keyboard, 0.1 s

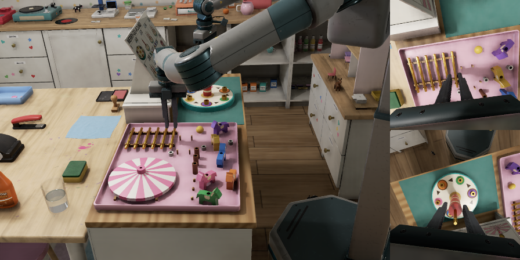R 18 644 1646, 0 100 0, -45 0 -89, 48. L -124 725 1293, 0 100 0, 100 0 -7, 19. Base. Camera 1570, -3 50 86, 100 5 0

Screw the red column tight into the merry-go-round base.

R> q1
